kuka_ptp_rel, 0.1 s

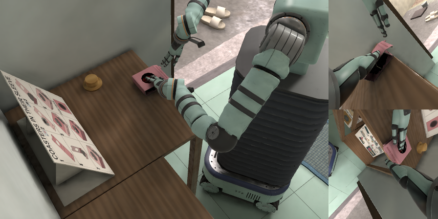R joints 71 13 -79 85 83 -108 68, 406 23 866, -9 -60 -80, 64 58 -51, 24, tips 47 87 63, 22 121 81, 4 127 89. L joints 18 54 -44 107 42 -40 26, 430 216 800, 17 -2 -98, -78 61 -15, 24, tips 42 -88 62, 22 -120 81, 4 -128 87. Torso joints 301. Base. Camera 63 1024 1906, 23 -55 -80, -93 -37 -2

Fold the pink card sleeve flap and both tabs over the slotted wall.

R: PTP_REL {A1 -0.10, A2 -1.17, A3 -0.28, A4 -2.09, A5 -0.16, A6 0.31, A7 -1.19}
R: GRIP(24.6)
L: GRIP(24.6)
L: SET_thumb({thumb_x 1.3, thumb_y 0.6, thumb_z 0.2})
L: SET_middle({middle_x -0.1, middle_y -1.8, middle_z -2.3})
